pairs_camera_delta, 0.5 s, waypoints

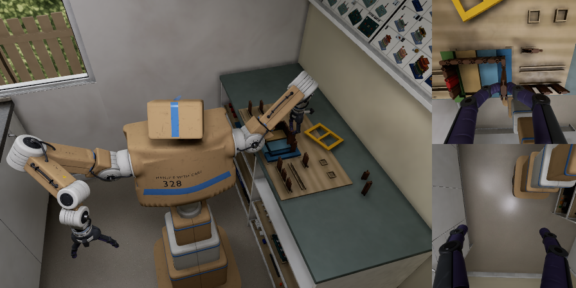R -436 383 1186, 1 69 73, 97 -19 17, 126, tips 0 -74 146, 0 74 147. L 404 -66 1714, 0 69 72, 26 70 -67, 6, tips 0 11 145, 0 -11 146. Base. Camera 1390, -1 -69 -72

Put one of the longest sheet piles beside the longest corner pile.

R: position x=+0 y=+0 z=+0 | L: position x=+0 y=+9 z=+9 grip=-6 thumb thumb_x=+0 thumb_y=-19 thumb_z=-10 index index_x=+0 index_y=+29 index_z=-16
